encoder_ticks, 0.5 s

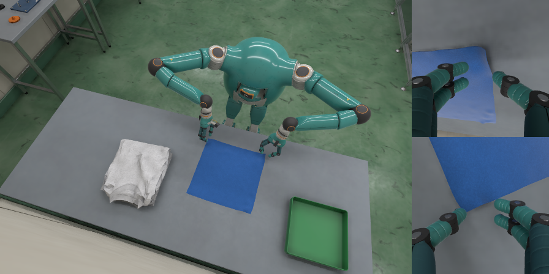R joints 104 81 -87 138 -113 64 -73, 429 -174 55, 33 15 -93, 90 -35 26, 35, tips 0 -27 146, 12 26 147, -12 26 147. L joints 100 82 -82 136 -109 61 161, 433 170 56, 30 -21 -93, 24 96 -14, 30, tips 0 24 146, 12 -23 147, -12 -23 146. Torso joints 407. Base. Camera 1034 -12 1218, -45 -13 -88, -29 96 1
3231,2969,1063,3622,763,2771,1218,35,0,-27,146,12,26,147,-12,26,147,3182,2984,1117,3599,803,2738,3876,30,0,24,146,12,-23,147,-12,-23,146,407,0,0,2048

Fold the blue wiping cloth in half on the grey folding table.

3243,2945,1079,3609,807,2824,1449,37,0,-27,146,12,27,147,-12,26,147,3222,2966,1094,3573,861,2755,3737,32,0,24,146,12,-24,147,-12,-23,146,408,0,0,2048
